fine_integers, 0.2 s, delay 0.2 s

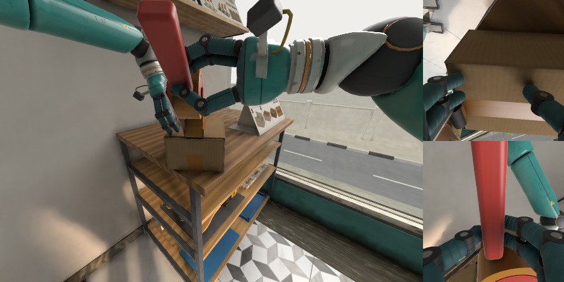R 435 91 267, 15 99 -8, 57 -2 82, 15, tips 0 -18 144, 12 15 146, -12 14 146. L 620 183 133, -2 -35 -94, 100 6 -5, 68, tips 0 43 145, 12 -42 146, -12 -41 147. Base. Head 8 24. Camera 199 12 271, 91 13 -40, 14 -99 0
43487,9148,26719,-7799,-19601,-18966,1535,0,-1789,14449,1151,1469,14573,-1152,1442,14639,61971,18257,13346,19666,21163,-4054,6757,0,4314,14535,1152,-4180,14643,-1152,-4126,14653,0,0,0,1394,4178

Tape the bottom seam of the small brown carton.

40206,8905,23672,-5839,-20496,-20725,75,0,649,13332,1151,-516,13674,-1151,-746,13675,61879,18450,12372,19678,21196,-3980,7218,0,4484,14549,1151,-4773,14745,-1152,-4161,14655,5,15,-4,1386,4175
